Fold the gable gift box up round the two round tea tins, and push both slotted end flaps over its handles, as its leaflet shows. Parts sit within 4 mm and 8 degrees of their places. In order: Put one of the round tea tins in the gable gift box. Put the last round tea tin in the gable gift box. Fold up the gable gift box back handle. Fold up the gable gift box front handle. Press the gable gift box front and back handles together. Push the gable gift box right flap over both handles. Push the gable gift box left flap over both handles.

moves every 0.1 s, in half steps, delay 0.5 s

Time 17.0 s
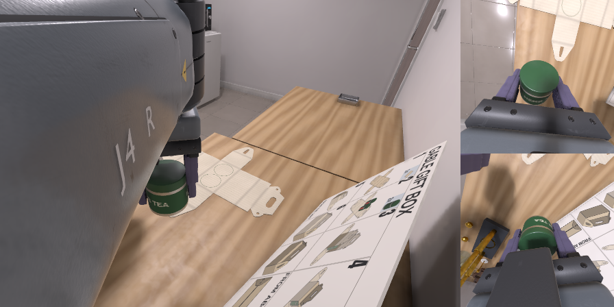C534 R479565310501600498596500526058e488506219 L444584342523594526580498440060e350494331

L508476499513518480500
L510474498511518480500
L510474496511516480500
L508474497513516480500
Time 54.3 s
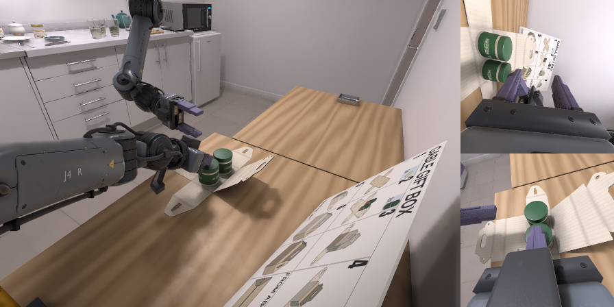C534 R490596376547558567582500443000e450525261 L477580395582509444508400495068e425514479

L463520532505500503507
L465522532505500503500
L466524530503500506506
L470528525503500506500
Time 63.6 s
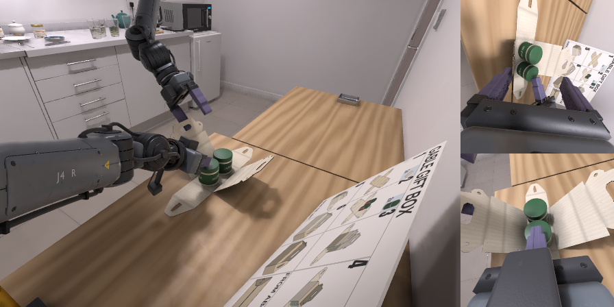C534 R488595373546559566582500443000e450523258 L478578398560568459556427461094e431497494

R516496451508500511500
R526496459508500511500
R531500468508500513500
R536504472510500514500
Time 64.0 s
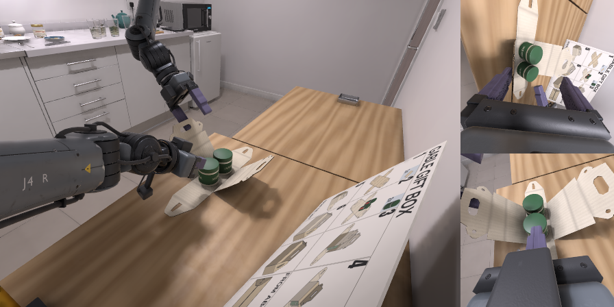C534 R486592365544559567582503443000e450518250 L478579398560568459556427461094e431497494

R542508471510500514500
R543512469508500513500
R544514470510500513500
R544516470510500514500
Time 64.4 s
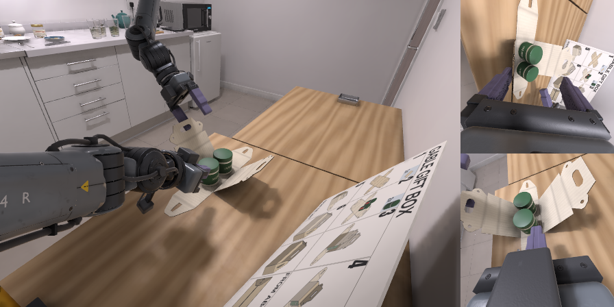C534 R491591355539559571581514443000e455511242 L478579398560568459556427461094e431497494

R540514471510498514500
R543512479508498511500e531494501
R543514491503500508500
R542510507
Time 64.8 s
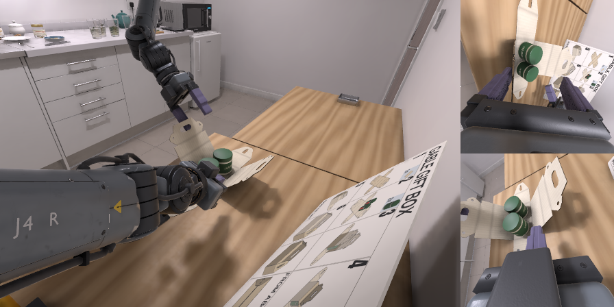C534 R501594349533557575579527445000e460508239 L478579398560568459556427461094e431497494

R534506523
R527502530500500500500
R521500531
R516498524
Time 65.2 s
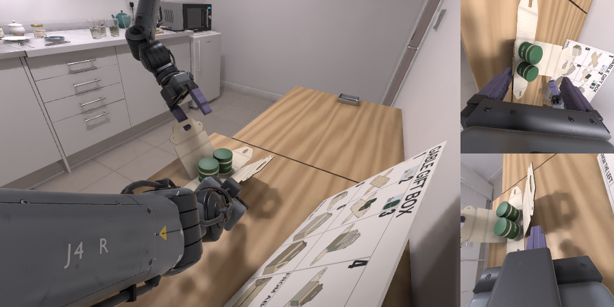C534 R510597344528555578576537447000e466507240 L478579398560568459556427461094e431497494

R510500514
R506500509
hold
hold
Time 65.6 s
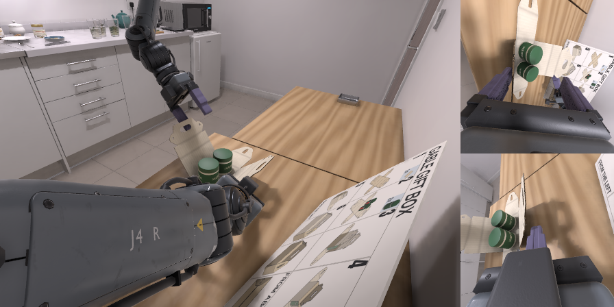C534 R516598350528555579576537447000e469510244 L478579398560568459557427461094e431497494

hold
hold
R496496503 L502500498
R493494505 L504498497
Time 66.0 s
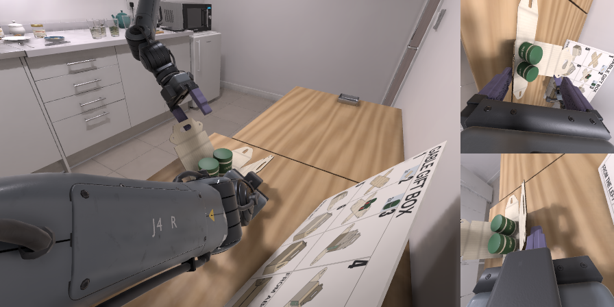C534 R518598352528555579576537447000e470511246 L478579398560568459557427461094e431497494

R493492505499500496500 L507496495502500502500
R493490505497500494500 L509494494503500506500
R491486506495500495500 L513494490503500508500e520502499
R489482510495500495500 L516492487505500507500
R487482510495500495500 L516492487505500507500
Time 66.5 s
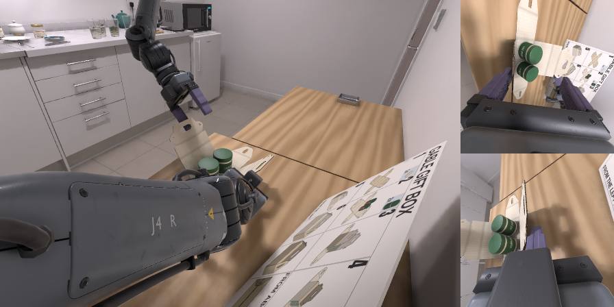C534 R517597353528555579576537447000e470511245 L479578398560568459557427461094e431497494

R483484509495500493500 L516494487505500507500
R484484511495500493500 L518494487505500507500
R484484511495500493500 L518494487505500507500
R486486512497500492500 L518496489505500507500
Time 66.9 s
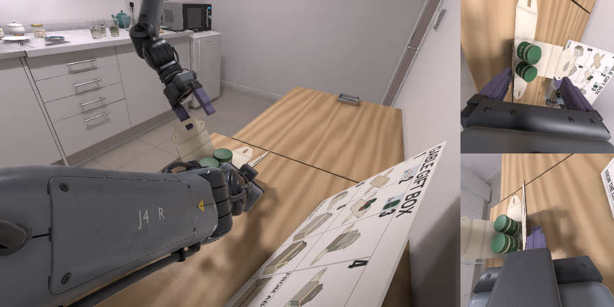C534 R515594354530556577578532446000e468511244 L481577396557573461560431459094e434498493

R484488513495500493500 L518496489505500507500
R484488513495500493500 L518496487506500509500
R482488515495500493500 L518494487506500509500
R482488513495500493500 L520496487505500507500
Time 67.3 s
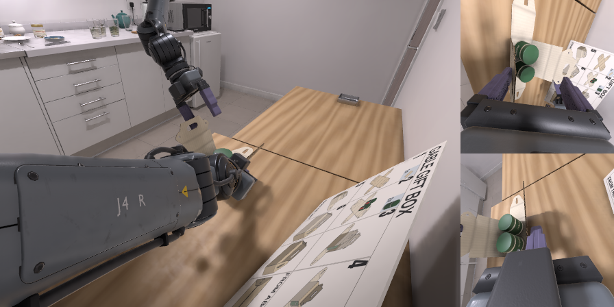C534 R512590357533558575579526445000e467511244 L485576393553577464564436456094e438499492

R480490513495500493500 L518498487505500507500
R480490513495500493500 L518500485504500510500
R482490513497500492500 L520502487506500509500
R484492513497500492500 L520504487505500507500
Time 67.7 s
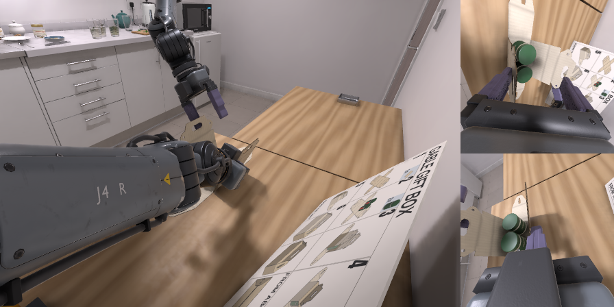C534 R508587359537558572581519444000e464511244 L489575390548582468567442454094e444500490

R484494513495500493500 L518502487505500507500
R484496513495500493500 L513502490505500507500
R485498509497500494500 L511502492503500506500e524508484
R491500506 L509502494503500504500
